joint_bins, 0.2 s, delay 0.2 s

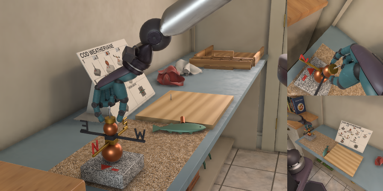R joints -51 57 -47 88 41 19 16, 653 169 964, 3 8 -100, 94 -34 1, 17, tips 9 26 124, 22 70 125, 7 45 69, -10 41 62, -21 40 56. Torso joints 755. Base. Camera 557 988 1257, 1 -96 -28, -100 0 -3

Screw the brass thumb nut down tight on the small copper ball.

128 128 128 128 128 128 128 6 131 133 128 126 124 127 128 128 128 128 128 128 128 128 128 128 128 128 128
